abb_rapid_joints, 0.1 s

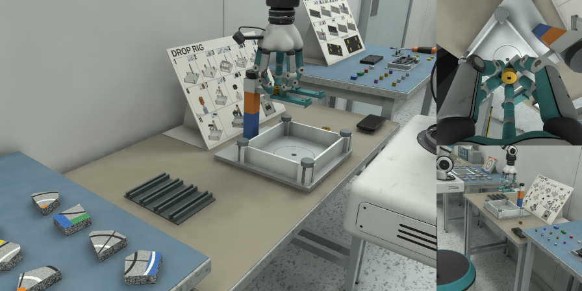R joints 22 12 115 0 53 78, 489 -169 205, 0 0 -100, -17 -99 0, 35, tips 0 -25 147, 24 -8 147, 15 21 147, -15 21 147, -24 -8 146. Torso joints 626. Base. Camera 36 642 471, 56 -71 -42, -79 -62 0
MoveAbsJ [21.6,12.3,114.7,-0.1,52.8,78.1], vmax, fine, tool0;
g_MoveTo 34.8;
Set_thumb [0.0,-25.3,146.6];
Set_index [24.2,-8.2,146.9];
Set_middle [15.1,20.6,146.6];
Set_ring [-14.9,20.6,146.6];
Set_little [-24.2,-8.0,146.4];
Set_torso [625.5];
Set_base [0.0,0.0,0.0];

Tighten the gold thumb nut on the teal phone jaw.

MoveAbsJ [21.6,12.3,114.7,-0.1,52.8,52.1], vmax, fine, tool0;
g_MoveTo 34.9;
Set_thumb [0.0,-25.2,146.8];
Set_index [24.5,-7.8,146.9];
Set_middle [14.7,20.5,146.7];
Set_ring [-15.4,20.4,146.8];
Set_little [-24.0,-8.0,146.3];
